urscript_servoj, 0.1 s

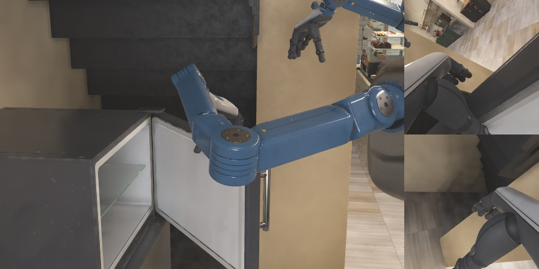R joints 115 41 -80 108 -98 95 -115, 691 -137 1691, 0 0 -100, 100 0 0, 136, tips 21 -15 175, 30 148 177, 6 149 178, -18 150 173, -40 147 146. L joints -26 83 40 119 125 -73 -74, 530 428 1466, 32 -12 -94, 5 99 -10, 136, tips 22 16 175, 30 -147 178, 5 -149 178, -18 -150 173, -39 -142 148. Torso joints 725. Camera -862 1492 1945, 79 -56 -25, -58 -81 -1
servoj([2.0044, 0.7222, -1.3935, 1.8776, -1.7139, 1.6525, -2.0063]) # right
rq_move(0) # right
set_thumb([0.021, -0.015, 0.175]) # right
set_index([0.030, 0.148, 0.177]) # right
set_middle([0.006, 0.149, 0.178]) # right
set_ring([-0.018, 0.150, 0.173]) # right
set_little([-0.040, 0.147, 0.146]) # right
servoj([-0.4516, 1.4503, 0.6949, 2.0719, 2.1773, -1.2675, -1.2949]) # left
rq_move(0) # left
set_thumb([0.022, 0.016, 0.175]) # left
set_index([0.030, -0.147, 0.178]) # left
set_middle([0.005, -0.149, 0.178]) # left
set_ring([-0.018, -0.150, 0.173]) # left
set_little([-0.039, -0.142, 0.148]) # left
set_torso([0.725])

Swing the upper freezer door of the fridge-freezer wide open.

servoj([2.0037, 0.7230, -1.3935, 1.8775, -1.7144, 1.6515, -2.0069]) # right
servoj([-0.4508, 1.5311, 0.6377, 2.1207, 2.2185, -1.1145, -1.1852]) # left
set_thumb([0.022, 0.014, 0.176]) # left
set_index([0.030, -0.149, 0.177]) # left
set_ring([-0.018, -0.149, 0.173]) # left
set_little([-0.040, -0.147, 0.146]) # left
